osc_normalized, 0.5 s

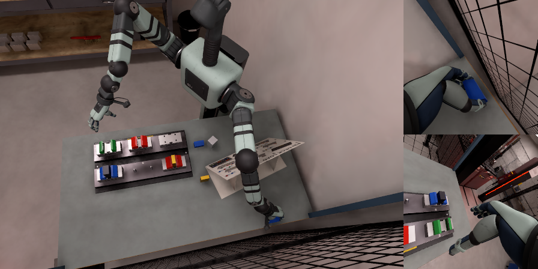R 539 -158 1178, 0 0 -100, 100 0 0, 81, tips 13 -10 103, 18 89 104, 3 90 105, -11 90 102. L 267 688 911, 20 28 -94, 82 -57 1, 50, tips 13 -10 104, 18 -72 105, 3 -72 105, -10 -68 102. Base. Camera 652 421 2129, -35 -23 -91, -68 73 8

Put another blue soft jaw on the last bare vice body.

[0.000, 0.000, 0.000, 0.000, 0.000, 0.000, -1.00, 0.000, 0.000, 0.000, 0.000, 0.000, 0.000, 0.000, 0.000, 0.000, 0.000, 0.000, 0.000, 0.087, -0.109, 0.655, -0.002, -0.001, -0.195, 0.12, -0.019, 0.147, 0.070, 0.001, -0.087, 0.025, -0.005, -0.050, 0.013, 0.000, 0.007, 0.000, 0.000, 0.000, 0.000]
